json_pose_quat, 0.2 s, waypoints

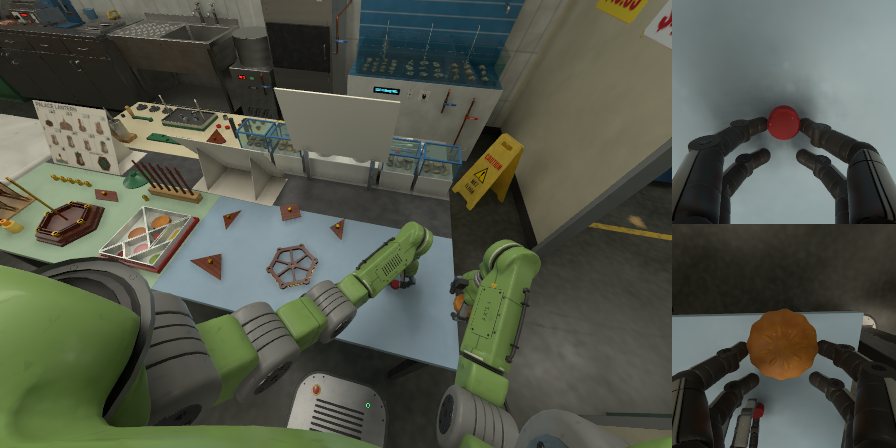R 421 -278 969, 0 0 -100, -100 0 0, 66, tips 19 -42 147, 18 40 147, -18 35 146, -18 -35 146. L 506 -104 872, 0 0 -100, 0 100 0, 29, tips 18 22 147, 18 -23 146, -18 -22 145, -18 21 146. Base. Camera 106 16 1660, 59 15 -79, 24 -97 0
{"right": {"position": [0.421, -0.278, 0.969], "rotation": [0.000, -0.709, 0.706, 0.001], "gripper": 0.066, "thumb": [0.019, -0.042, 0.147], "index": [0.018, 0.040, 0.147], "middle": [-0.018, 0.035, 0.146], "ring": [-0.018, -0.035, 0.146]}, "left": {"position": [0.506, -0.104, 0.872], "rotation": [0.000, 0.001, -1.000, 0.000], "gripper": 0.029, "thumb": [0.018, 0.022, 0.147], "index": [0.018, -0.023, 0.146], "middle": [-0.018, -0.022, 0.145], "ring": [-0.018, 0.021, 0.146]}, "base": [0.000, 0.000, 0.000]}

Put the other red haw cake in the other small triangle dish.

{"right": {"position": [0.421, -0.277, 0.970], "rotation": [0.000, -0.709, 0.706, 0.000], "gripper": 0.051, "thumb": [0.019, -0.038, 0.146], "index": [0.018, 0.036, 0.146]}, "left": {"position": [0.506, -0.103, 0.889], "gripper": 0.013, "thumb": [0.018, 0.018, 0.146], "index": [0.018, -0.018, 0.145], "middle": [-0.018, -0.020, 0.145], "ring": [-0.018, 0.019, 0.146]}}
